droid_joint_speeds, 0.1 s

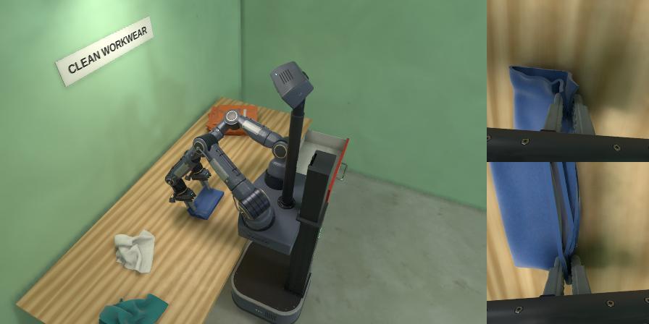R joints 9 79 42 76 -56 77 -38, 455 -26 831, -37 0 -93, 93 1 -37, 9. L joints -28 71 -40 83 24 60 81, 454 140 830, -37 -1 -93, 93 0 -37, 12. Torso joints 580. Base. Camera -270 1014 2184, 31 -66 -68, -91 -42 -1

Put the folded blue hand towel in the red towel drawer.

[-0.02, -0.41, 0.03, 0.56, -0.08, -0.22, 0.36, 0.96, -0.30, -0.43, -0.10, 0.56, -0.03, -0.34, -0.04, 0.94, 0.003, 0.000, 0.000, 0.00]
